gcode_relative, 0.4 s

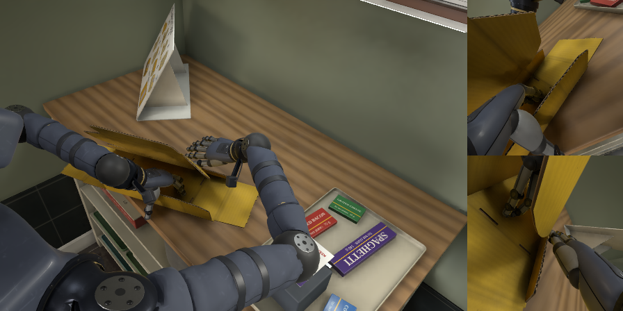R 636 -79 902, 34 14 -93, -2 99 14, 27, tips 49 106 75, 27 144 97, 4 153 102, -18 144 97, -40 123 85. L 454 -11 894, 4 -1 -100, -95 31 -4, 96, tips 15 13 123, 21 -105 124, 4 -106 125, -12 -107 122, -28 -105 102. Base. Camera -72 -450 1653, 69 31 -66, 44 -90 3

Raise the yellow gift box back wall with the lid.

T1 G91 G1 X-3.6 Y0.8 Z-3.4 A0.0 B0.0 C0.0 S29.2
T1 M100 (thumb) 4.0 -1.3 -0.7
